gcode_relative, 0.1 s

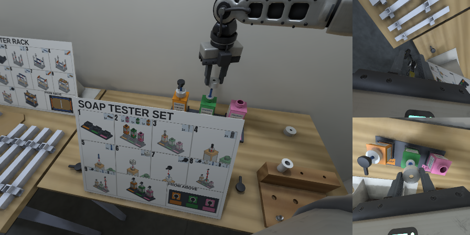R 505 -277 214, 0 0 -100, -14 -99 0, 38. L 439 381 253, 0 0 -100, 35 -94 0, 32. Base. Head -17 49. Camera 115 -23 535, 63 -20 -75, -30 -96 0

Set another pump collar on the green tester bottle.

T1 G91 G1 X0.5 Y-0.5 Z-5.3 A0.0 B0.0 C0.0 S27.3
